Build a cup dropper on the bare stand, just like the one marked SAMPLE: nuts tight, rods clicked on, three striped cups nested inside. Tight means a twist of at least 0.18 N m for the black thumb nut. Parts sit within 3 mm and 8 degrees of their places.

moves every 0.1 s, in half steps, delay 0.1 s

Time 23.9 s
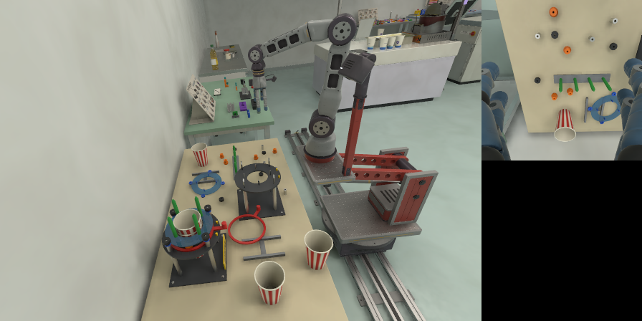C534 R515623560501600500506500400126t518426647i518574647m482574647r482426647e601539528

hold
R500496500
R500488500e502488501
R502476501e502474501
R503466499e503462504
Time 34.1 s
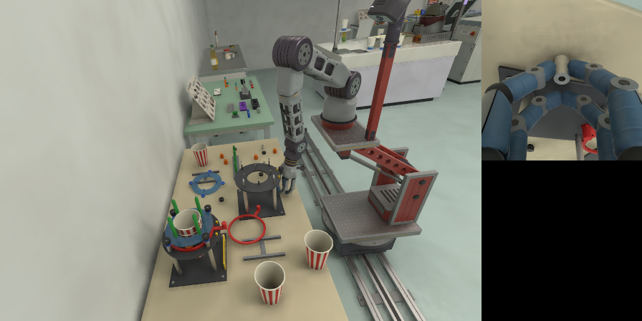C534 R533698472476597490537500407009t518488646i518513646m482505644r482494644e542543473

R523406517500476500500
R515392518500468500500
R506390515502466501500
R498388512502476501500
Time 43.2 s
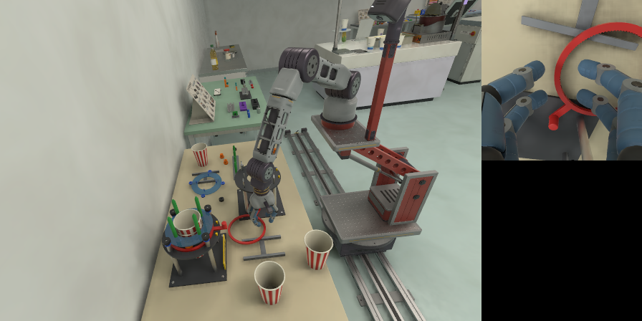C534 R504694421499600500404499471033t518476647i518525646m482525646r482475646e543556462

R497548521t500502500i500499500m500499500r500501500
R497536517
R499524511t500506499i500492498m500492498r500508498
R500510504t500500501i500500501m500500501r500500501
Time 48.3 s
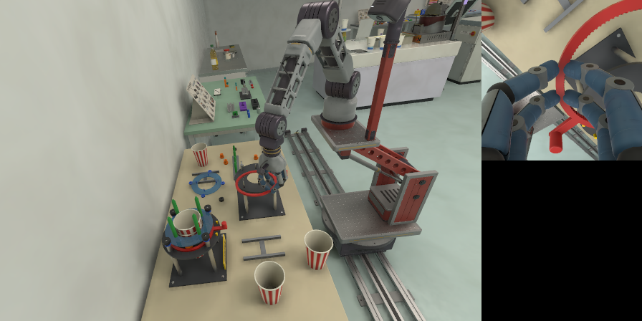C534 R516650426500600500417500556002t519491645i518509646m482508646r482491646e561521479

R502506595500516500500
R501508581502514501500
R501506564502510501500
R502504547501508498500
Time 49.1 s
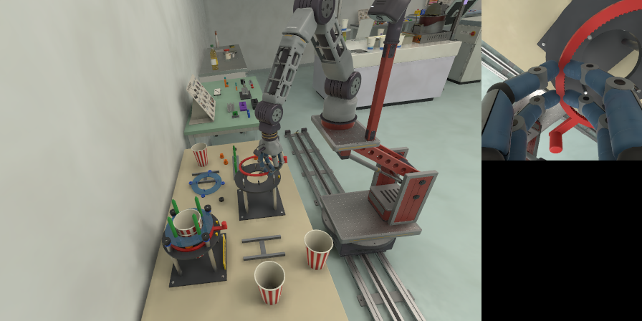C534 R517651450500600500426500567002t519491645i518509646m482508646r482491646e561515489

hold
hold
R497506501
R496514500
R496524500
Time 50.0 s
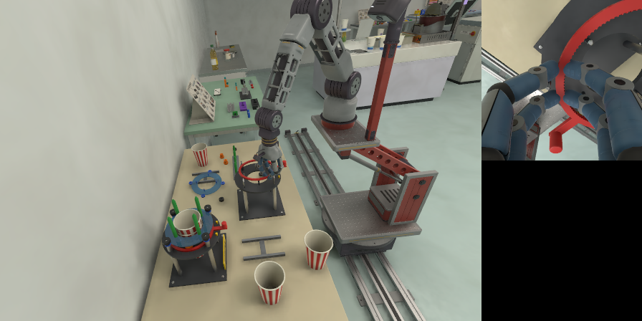C534 R516660450500600500426500567002t519491645i518509646m482508646r482491646e556520485

R500526500
R500514500
hold
hold
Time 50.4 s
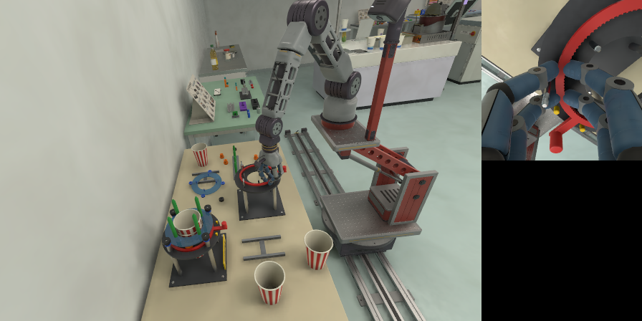C534 R516665450500600500426499567002t518491645i518509646m482508646r482491646e555522483

hold
Rt500518491i501471483m501472483r501528485
R499502502t500515493i501476487m501477487r501523489
R499504502t500512495i501480490m501480490r501519492
R499506502t499510496i501483492m501483492r501516493
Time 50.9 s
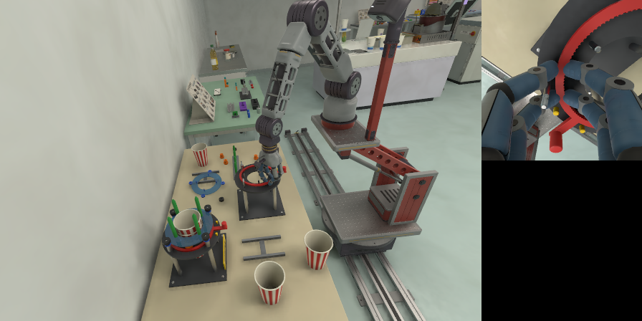C534 R516665450500600500426499567003t519490646i518509646m482508646r482490646e554522483

R500504500t499509496i501485493m501485493r501515494
Rt499509496i501487494m501487493r501513494
Rt500508497i501488495m501488494r501512495
Ri501489495m501488494r501511495
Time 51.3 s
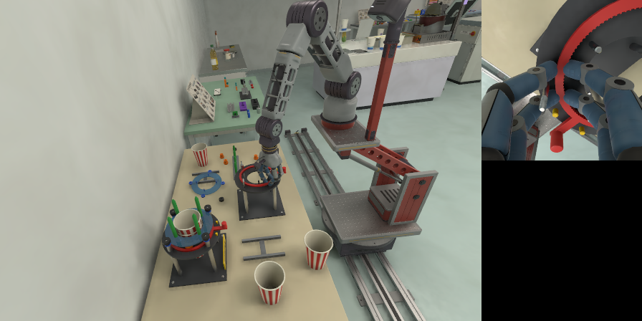C534 R516666450500600500426499567004t518489646i518509646m482509646r482490647e554523483

Rt500507497i501489495m501489495r501511496
R500502500t500504499i500494498m500494498r500505498
Rt499500500i500499500m500499500r500501500
Rt500499500i500501500m500501500r500499500
hold
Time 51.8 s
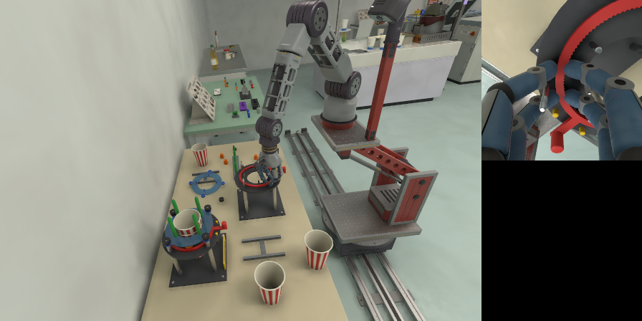C534 R516666450500600500426499567007t518488647i518511647m482511647r482489647e554523483

R500504500t500499500r500499500
Ri500501500m500501500r500498500
Rt500495500i500505500m500506500r500494500
Rt500491500i500510500m500510500r500490500
R500498500t500490500i500510500m500511500r500490501
R500488500t500492500i500509500m500509500r500492501
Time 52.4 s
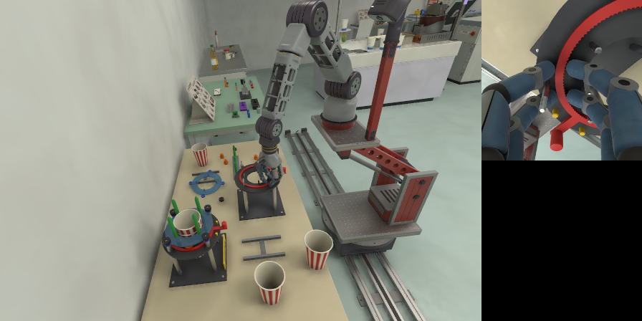C534 R516666450500600500426499567019t518482646i518517647m482517646r482483646e554523483

R500474500t500498500i500503500m500503500r500497500
R500464500t500503500i500499500m500498500r500501500
R500462500i500497500r500503500
R500464500
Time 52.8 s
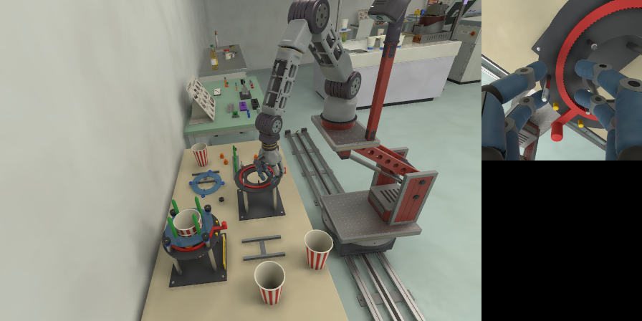C534 R516660450499600500426499567026t518479647i518521647m482521646r482479647e557519485

R500476500
R500488500
hold
hold
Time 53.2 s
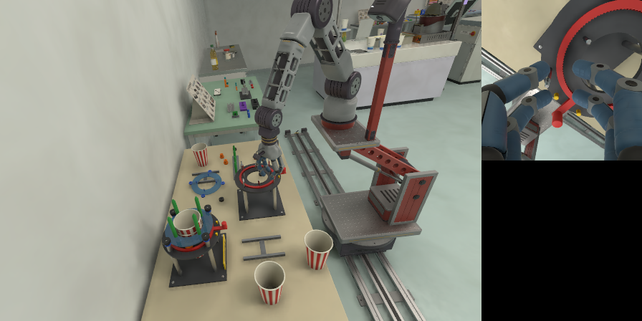C534 R516656450499600500426499567023t518481647i518519647m482519646r482481647e559517487

hold
R500480504498500499500t500496500i500504500m500504500r500496500
R497460517t500493500i500507500m500507500r500493500
R494460561t500492500i500508500m500508500r500492500
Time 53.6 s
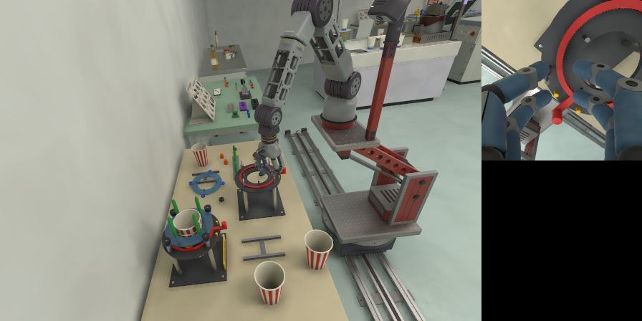C534 R516652451500600500426500567030t518477647i518522647m482522646r482478647e560515490

R488476603501504498500i500506500r500494500
R486490627
R485498629502504501500
R485502631502504501500
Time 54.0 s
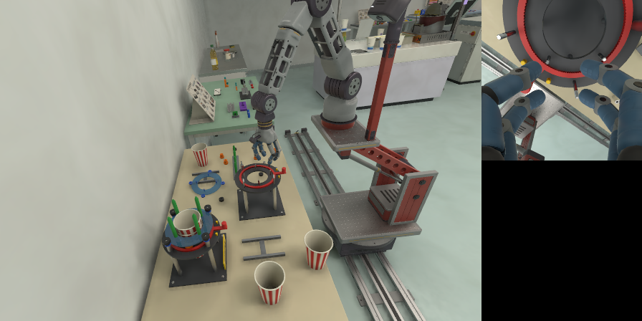C534 R514649475500600500427501569040t518472647i518528647m482528646r482472647e561509503

R485508629502506501500
R486528625
R487548619502504501500
R487562614
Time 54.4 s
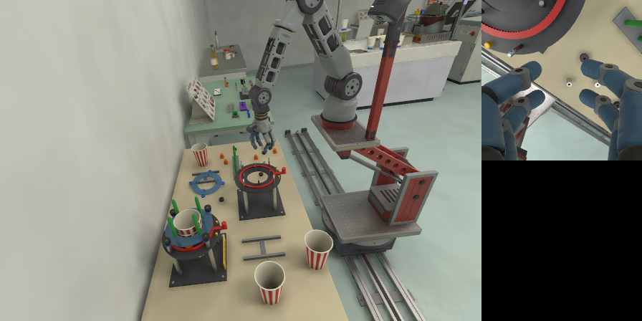C534 R511654501500600499430500571041t518472647i518528647m482528646r482472647e555509515

R488566612502504501500
R488570612502504501500
R488570612500504500500
R486568611500504500500
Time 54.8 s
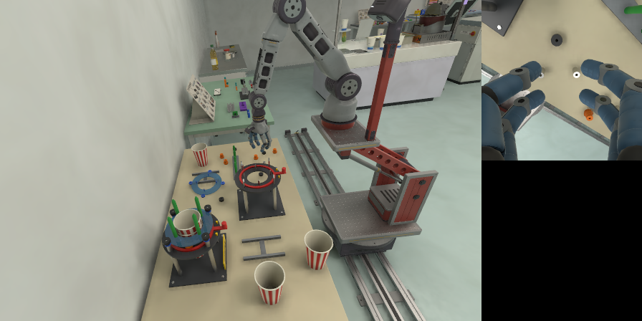C534 R509668524500600499431501573041t518472647i518528647m482528646r482472647e542517527

R486568611502504501500
R489568611502504501500
R490568609502504501500
R490560593502504501500
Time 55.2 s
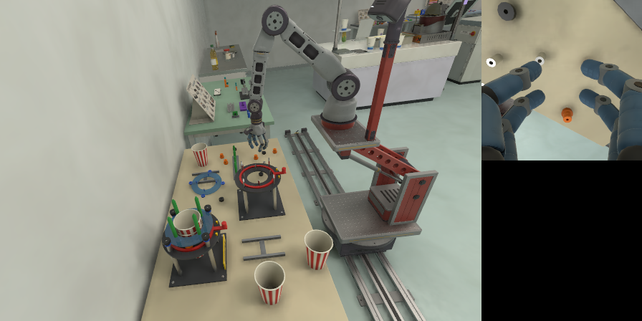C534 R507682547500600499434501575041t518472647i518528647m482528646r482472647e531528544

R493550570
R497540539
R497532519
R500518504
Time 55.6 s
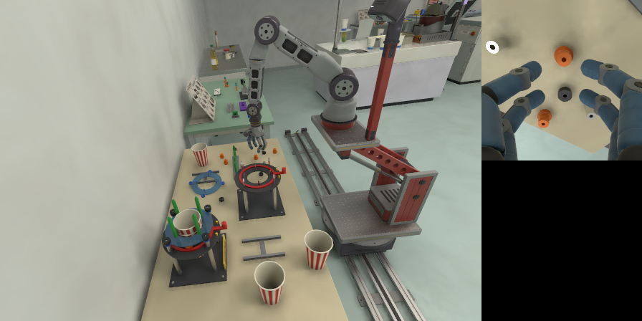C534 R506691557500600499434501575041t518472647i518528647m482528646r482472647e526536552

hold
hold
hold
R502526501t500503500i500496500m500497500r500504500
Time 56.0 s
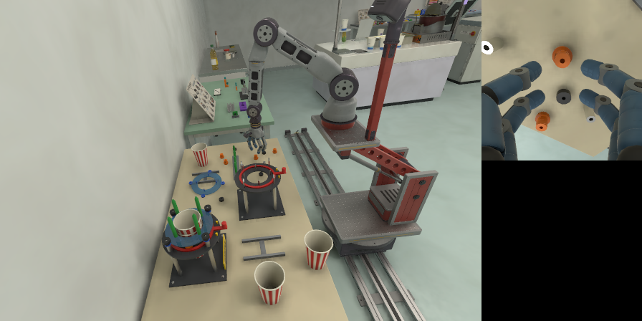C534 R506692557500600500434500575041t518472647i518528647m482528646r482472647e525537552

R504548505t500507500i500493500m500493500r500508500
R504554505501502498500t500510500i500490500m500490500r500510500
R501538503t500511500i500489500m500489500r500511500
R500524500t500511500i500488500m500489500r500511500
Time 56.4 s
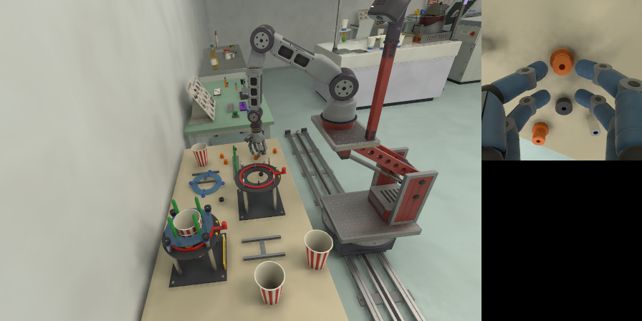C534 R507701557501600500435501576021t518482647i518519647m482519646r482481647e520545554

Rt500503499i500495498m500496499r500505498
Rt500507497i500488495m500490496r500511495
Rt500513494i500480490m500484492r500517491
Rt500515493i500478490m500483491r500518491
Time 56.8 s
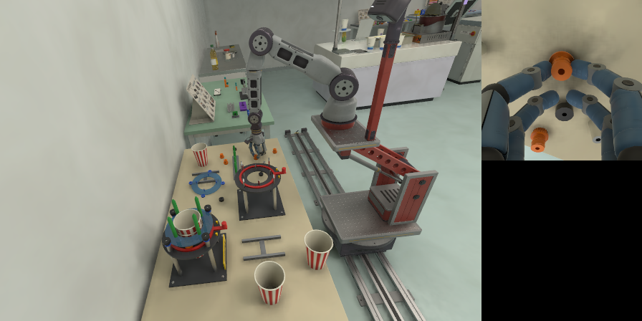C534 R507702557501600500435500576015t518485646i518515646m482507643r482494643e520546554

Rt500517493i500477490m500487494r500514494
hold
hold
R500476496m500487494r500512494
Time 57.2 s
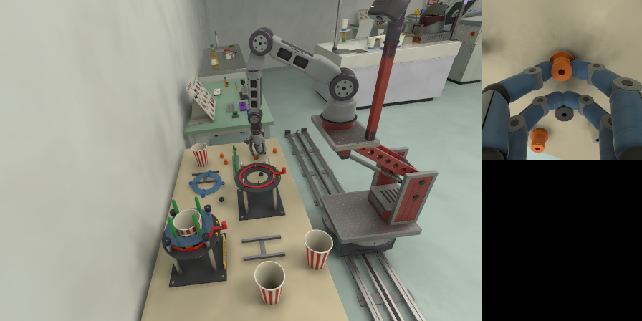C534 R507702557500600500435500576014t518486646i518515646m482507643r482496643e520546554

R500452484500502500500
R500434450500506500500
R500428413500512500500
R500424393500514500500
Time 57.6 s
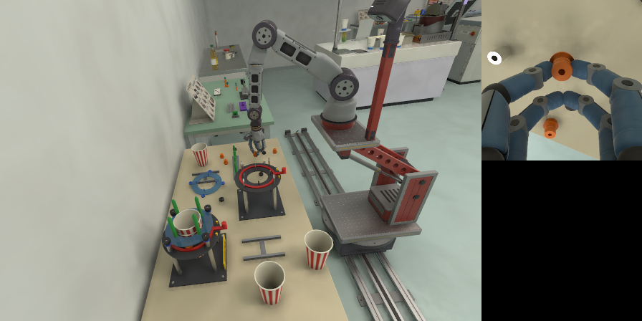C534 R507690548500600500438500579014t518486646i518515646m482507643r482496643e525535545

R499426390500516500500
R500430388498516499500
R500430388498516499500
R500430388498516499500
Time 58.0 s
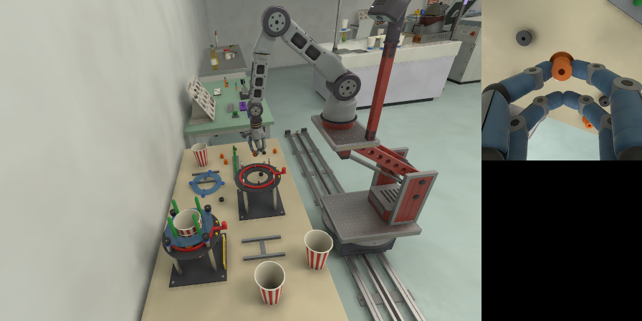C534 R506675525500600500448500585013t518486646i518515646m482507643r482496643e536522527

R500428388498516499500
R500428388498516499500
R500430388498516499500
R501434386498516499500
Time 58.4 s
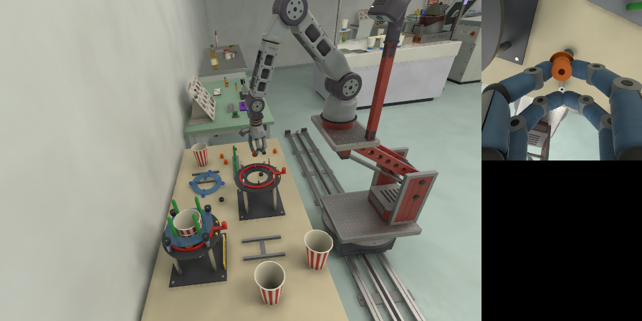C534 R506660502500600500458500591013t518486646i518515646m482507643r482496643e548514514

R500440388498516499500
R501462400500514500500
R500486418500512500500
R500510450
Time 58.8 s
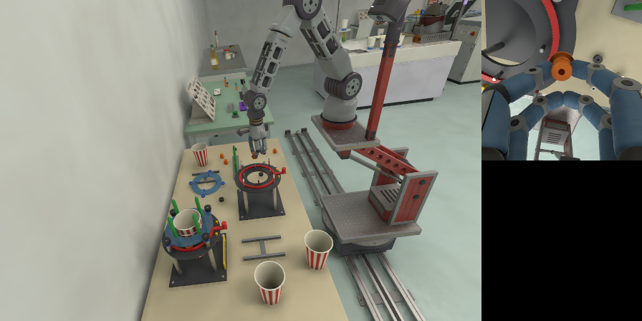C534 R506652481500600501468499595013t518486646i518515646m482507643r482496643e554512505

R498520478497502501500
R498516495
hold
hold
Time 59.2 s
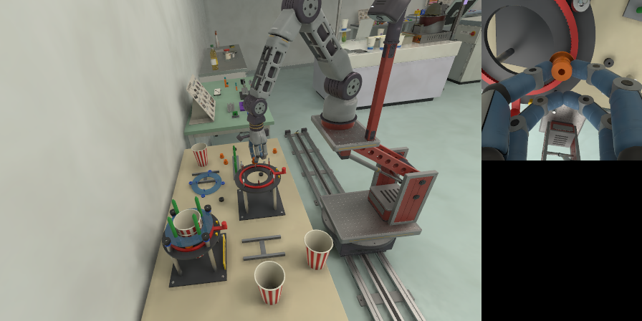C534 R506655478500600500469500595013t518486646i518515646m482507643r482496643e553514503

hold
R502502501
R502506501
R503508502
R503510502
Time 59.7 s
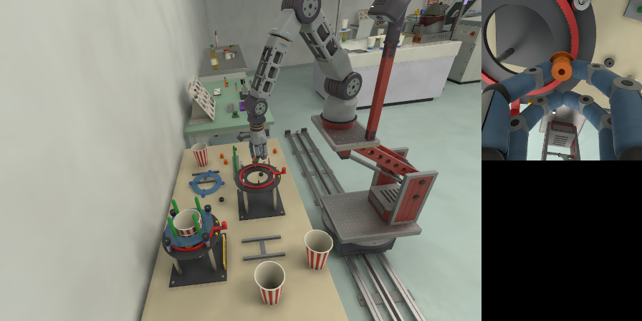C534 R506656478500600500468500595013t518486646i518515646m482507643r482496643e552514502

R503512499
R501512498
R500512500
R500512500
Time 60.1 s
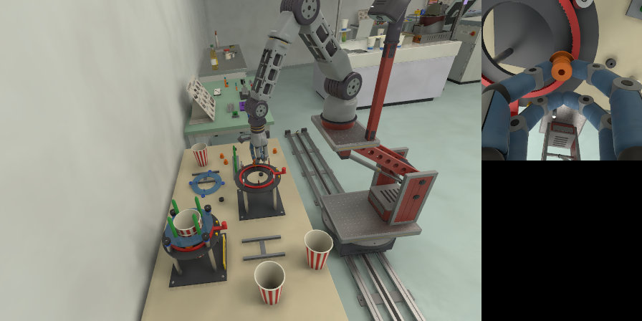C534 R506658478500600500468500595013t518486646i518515646m482507643r482496643e551515502

R500512500
R500510500
R500512500
R500512500
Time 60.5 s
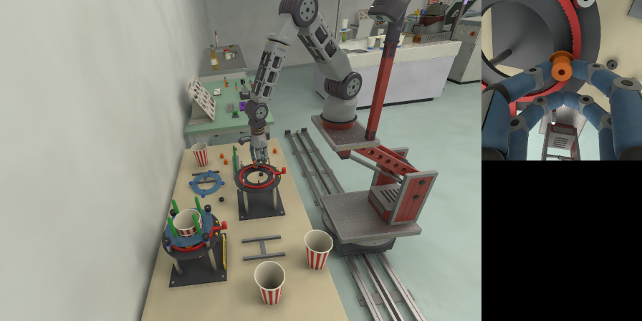C534 R506661478500600500468500595013t518486646i518515646m482507643r482496643e550517501

R500512500
R500512500
R500512500
R500508500
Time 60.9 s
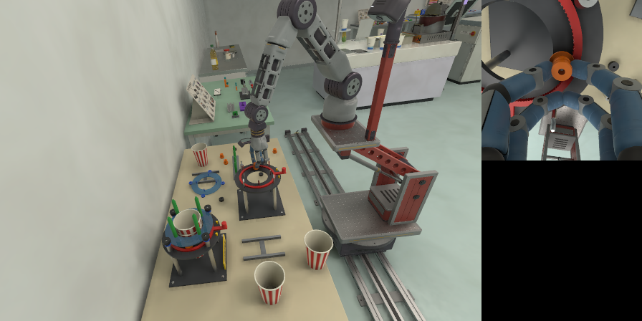C534 R506663478500600500468500595013t518486646i518515646m482507643r482496643e548518500

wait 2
Rt500510495i500485494m500491496r500508496
R500500500t500502499i500496499m500498499r500502499
Rt500499500i500501500m500501500r500499500
hold
Rt500499500m500501500r500499500
Ri500501500
Rt500497500i500503500m500503500r500497500
Rt500494500i500507500m500509501r500489502
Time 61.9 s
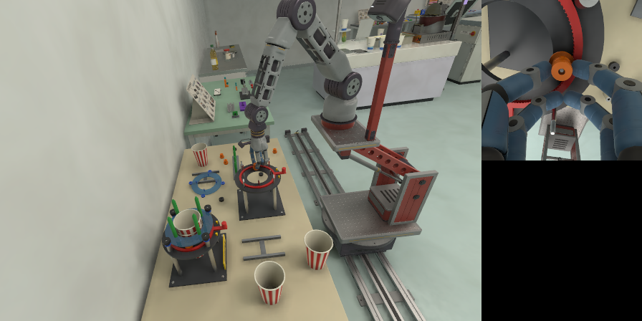C534 R506663478500600500468500595019t518483646i518518646m482509644r482493643e548518500

Ri500506500m500510502r500487502
Ri500503500m500509502r500489502
R500496500m500506502r500493502
R500476500t500496500i500503500m500507501r500492501
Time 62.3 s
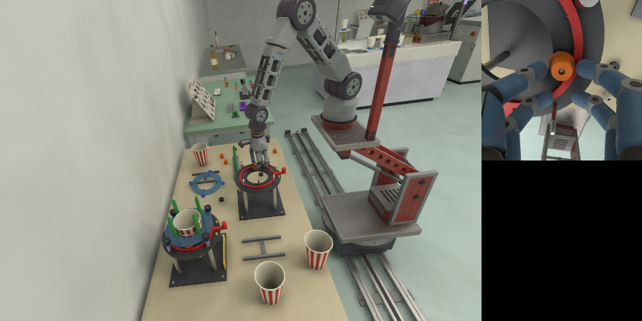C534 R506663478500600500468500595030t518478646i518523646m482520646r482480646e548518500

R503454504t500494500i500505500m500508501r500492501
R509434525
R518432551r500496500
R528464582r500498500
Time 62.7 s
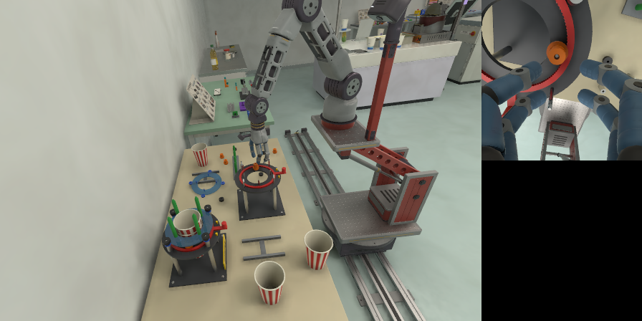C534 R508651483500600500469500595040t518472646i518528646m482527647r482473646e556510507

R533510601m500501500
R535540611
R536548609
R535552606
